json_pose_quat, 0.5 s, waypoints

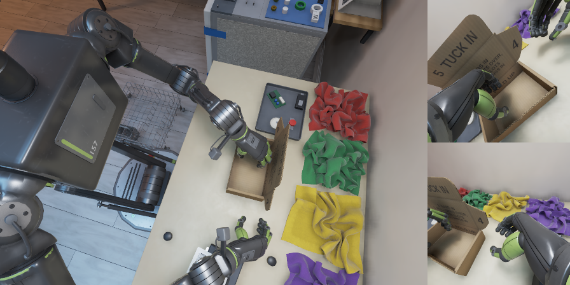R 522 -133 911, 0 67 -74, 100 -2 -1, 36, tips 15 22 124, 21 73 125, 4 73 125, -12 73 122, -28 74 109. L 495 63 898, 3 -2 -100, -96 27 -4, 50, tips 15 -14 125, 21 -80 126, 4 -80 126, -12 -80 122, -27 -82 109. Base. Camera 423 -176 1615, -8 36 -93, 98 18 -1
{"right": {"position": [0.522, -0.133, 0.911], "rotation": [0.254, -0.668, -0.652, -0.251], "gripper": 0.036, "thumb": [0.015, 0.022, 0.124], "index": [0.021, 0.073, 0.125], "middle": [0.004, 0.073, 0.125], "ring": [-0.012, 0.073, 0.122], "little": [-0.028, 0.074, 0.109]}, "left": {"position": [0.495, 0.063, 0.898], "rotation": [0.007, -0.605, 0.796, -0.017], "gripper": 0.050, "thumb": [0.015, -0.014, 0.125], "index": [0.021, -0.080, 0.126], "middle": [0.004, -0.080, 0.126], "ring": [-0.012, -0.080, 0.122], "little": [-0.027, -0.082, 0.109]}, "base": [0.000, 0.000, 0.000]}

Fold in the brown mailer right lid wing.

{"right": {"position": [0.611, -0.134, 0.910], "rotation": [0.344, -0.637, -0.600, -0.340], "ring": [-0.012, 0.072, 0.122]}, "left": {"position": [0.496, 0.063, 0.897], "ring": [-0.012, -0.079, 0.122]}}
